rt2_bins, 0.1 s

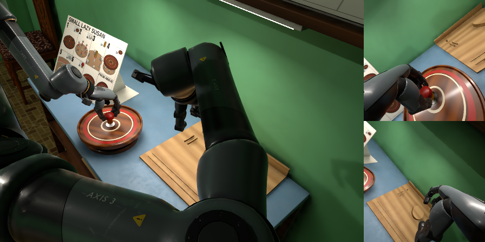R 479 -116 315, 0 0 -100, 94 34 0, 27, tips 17 17 108, 27 76 109, 6 44 75, -13 40 67. L 411 259 106, 1 1 -100, -99 -14 -1, 25, tips 17 -26 123, 25 -68 124, 6 -67 125, -13 -42 57. Base. Camera 126 -526 776, 47 59 -65, 80 -60 4

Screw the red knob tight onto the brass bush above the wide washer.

0 128 128 128 128 128 128 183 128 128 128 128 128 128 128 128 128 128 128 128 128 128 127 128 128 128 226 128 128 128 128 128 128 128 128 128 128 128 128 128 128 128
